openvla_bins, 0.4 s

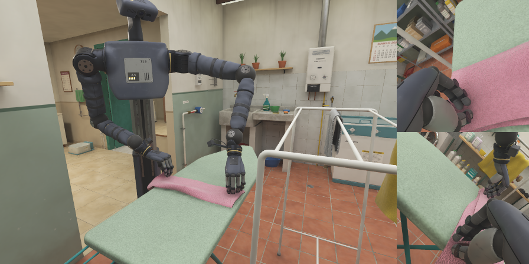R -143 199 1004, 33 93 14, 91 -27 -31, 2, tips 15 33 125, 22 50 125, 4 50 126, -12 48 122, -28 52 109. L 129 234 835, 3 97 23, 16 -23 96, 6, tips 15 -37 123, 21 -57 125, 4 -59 125, -13 -53 122, -28 -56 109. Camera 1323, -3 -97 -23

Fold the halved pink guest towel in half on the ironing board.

127 129 129 131 126 136 0 129 135 126 127 125 127 129 126 127 128 128 128 129 127 128 128 128 128 128 128 128 22 128 128 128 128 128 128 128 128 128 128 128 128 128 128 128
